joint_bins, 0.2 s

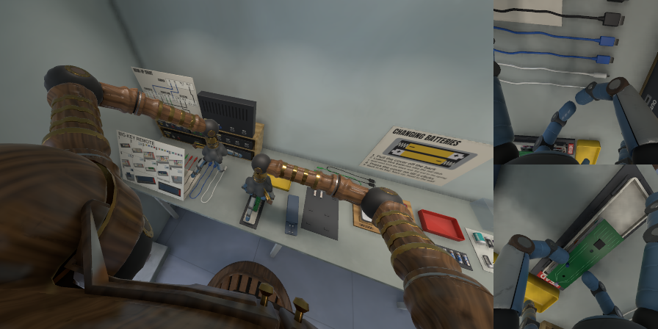R joints 15 60 -97 101 59 -89 1, 514 116 37, 0 0 -100, 5 100 0, 38, tips 0 -28 162, 135 0 166, -1 29 162, -138 0 164. L joints 57 99 -127 108 87 -52 -81, 594 382 78, -1 0 -100, 64 77 -1, 7, tips 0 13 163, 146 0 158, 0 -13 163, -146 0 158. Torso joints 400. Base. Head 20 52. Camera 108 29 838, 58 21 -79, 34 -94 0

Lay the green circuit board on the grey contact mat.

130 127 127 129 126 130 128 45 128 128 128 128 128 128 128 128 128 128 128 128 128 128 128 128 128 128 128 9 128 128 128 128 128 128 128 128 128 128 128 128 128 128 128 128 128 128
